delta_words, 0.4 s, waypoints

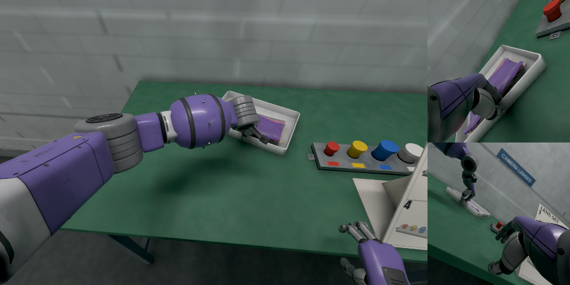R 297 481 99, 10 87 48, 18 -50 85, 52, tips 15 14 124, 24 80 126, 6 81 125, -10 40 66. L 109 510 457, -17 98 12, -59 0 -81, 0, tips 16 -40 124, 23 -54 126, 6 -52 125, -10 -43 56. Base. Head 12 50. Camera 540, 0 77 64, 100 0 0

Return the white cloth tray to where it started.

R right 0 open 1t500500500i500500500r500500499 L left 13 near 1 ccw 1t506457473i496522489m498521486r500500500 B503499491
